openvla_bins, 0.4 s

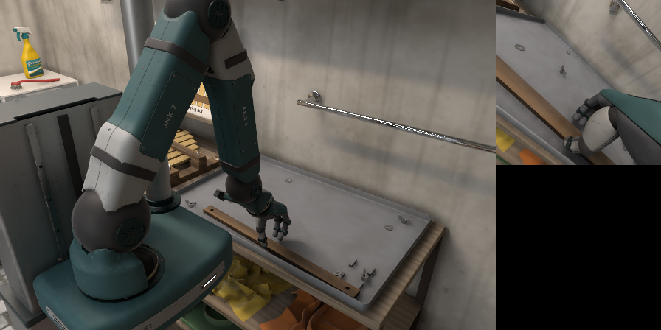R 58 184 990, 0 89 45, 69 -33 65, 33, tips 15 23 124, 21 71 125, 4 71 125. Base. Camera 650, 0 -89 -46

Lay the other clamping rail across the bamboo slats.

128 136 132 128 128 128 87 128 128 128 128 128 128 128 128 128 128 128 128
